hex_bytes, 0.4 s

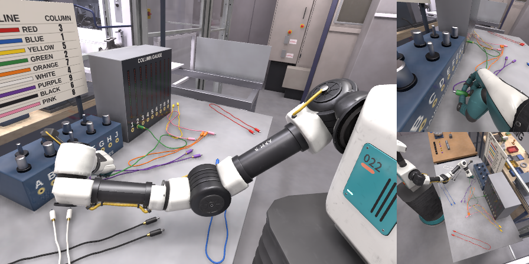R -300 475 540, -43 88 20, 42 0 91, 2, tips 17 34 106, 19 57 108, 7 45 62, -10 43 56, -22 42 51. Base. Camera 515, 4 48 87, 100 -8 0

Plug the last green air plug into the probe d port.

80B80580A800800800FFF800800800800800800800800800800800800800800800800800800
